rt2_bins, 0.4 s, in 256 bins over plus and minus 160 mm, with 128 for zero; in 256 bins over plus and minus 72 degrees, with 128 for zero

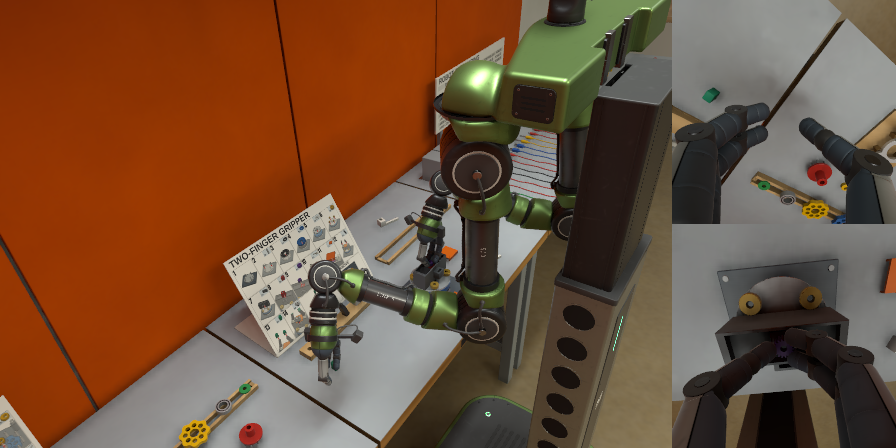R 339 -54 922, 1 -3 -100, 1 -100 3, 8, tips 0 -16 145, 12 9 146, -12 10 146. L 304 439 941, 0 0 -100, -50 87 0, 27, tips 0 23 146, 12 -21 147, -12 -22 146. Base. Camera -292 983 1883, 57 -60 -56, -76 -64 -10

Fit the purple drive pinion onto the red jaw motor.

0 129 128 128 128 128 128 241 128 124 128 128 132 129 128 131 129 128 128 128 128 128 128 200 128 128 128 128 128 128 128 128 128 128 128 128
